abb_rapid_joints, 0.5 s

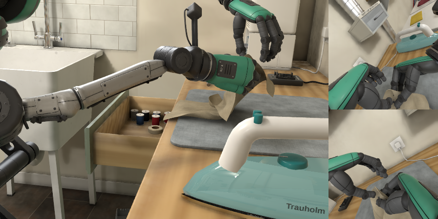R joints 52 5 -42 75 -152 31 -95, 672 126 305, 23 93 -29, 97 -25 -2, 0, tips 18 38 125, 22 53 126, 3 52 125, -12 47 121, -27 49 109. L joints 117 32 -119 66 -47 35 153, 691 119 342, 15 -13 -98, -71 67 -20, 42, tips 15 -18 124, 21 -75 126, 4 -75 126, -12 -75 122, -27 -78 109. Torso joints 244. Camera 607 -720 471, -13 94 -31, 99 15 3
T_ROB_R: MoveAbsJ [51.9,5.1,-41.9,74.8,-152.3,30.5,-94.6], vmax, fine, tool0;
T_ROB_R: g_MoveTo 0.0;
T_ROB_R: Set_thumb [17.8,37.6,125.0];
T_ROB_R: Set_index [21.8,52.6,126.3];
T_ROB_R: Set_middle [3.4,51.8,125.4];
T_ROB_R: Set_ring [-12.3,47.4,121.4];
T_ROB_R: Set_little [-27.1,48.7,109.1];
T_ROB_L: MoveAbsJ [117.3,31.6,-119.3,65.6,-47.1,35.5,152.9], vmax, fine, tool0;
T_ROB_L: g_MoveTo 41.7;
T_ROB_L: Set_thumb [15.0,-18.5,124.2];
T_ROB_L: Set_index [21.2,-75.1,125.6];
T_ROB_L: Set_middle [3.6,-75.2,125.8];
T_ROB_L: Set_ring [-12.2,-75.4,121.5];
T_ROB_L: Set_little [-27.1,-77.8,109.0];
Set_torso [244.5];

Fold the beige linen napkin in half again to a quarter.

T_ROB_R: MoveAbsJ [51.9,5.1,-41.9,74.8,-152.4,30.6,-94.5], vmax, fine, tool0;
T_ROB_R: Set_thumb [17.0,60.2,116.4];
T_ROB_R: Set_index [19.2,37.4,120.5];
T_ROB_R: Set_middle [4.1,45.9,122.4];
T_ROB_R: Set_ring [-12.2,46.9,121.2];
T_ROB_R: Set_little [-27.0,48.6,109.1];
T_ROB_L: MoveAbsJ [119.4,34.3,-118.9,67.4,-47.0,37.0,152.6], vmax, fine, tool0;
T_ROB_L: g_MoveTo 41.5;
T_ROB_L: Set_thumb [15.2,-18.1,124.2];
T_ROB_L: Set_index [20.7,-75.5,125.9];
T_ROB_L: Set_middle [3.6,-75.3,125.8];
T_ROB_L: Set_ring [-12.1,-75.5,121.5];
T_ROB_L: Set_little [-27.1,-77.9,108.9];
